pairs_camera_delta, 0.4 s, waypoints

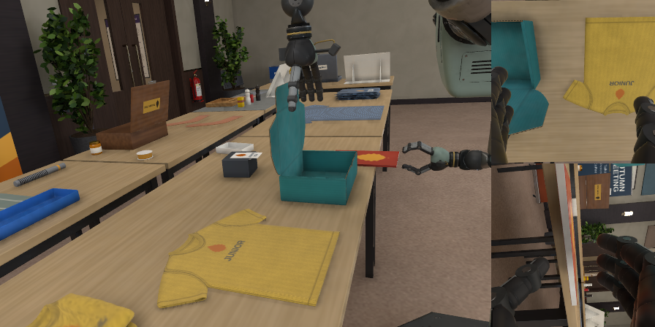R 636 -21 1455, -91 -4 42, -9 -95 -30, 50, tips 0 -35 145, 23 33 147, 0 33 147, -23 33 146. L 145 -161 936, 10 95 29, -46 30 -84, 126, tips 0 76 145, 23 -74 147, 0 -74 147, -23 -74 147. Base. Camera 480, -9 -95 -30

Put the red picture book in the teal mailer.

R: position x=-78 y=+0 z=+35 rotation rx=-0.1 ry=+0.1 rz=-0.1 grip=+1 thumb thumb_x=+0 thumb_y=+0 thumb_z=+0 index index_x=+0 index_y=+0 index_z=+0 middle middle_x=+0 middle_y=+0 middle_z=+0 ring ring_x=+0 ring_y=+0 ring_z=+0 | L: position x=+0 y=+0 z=+0 rotation rx=+0.0 ry=+0.0 rz=-0.1 | base forward=+0 left=+0 turn_left=+0.0
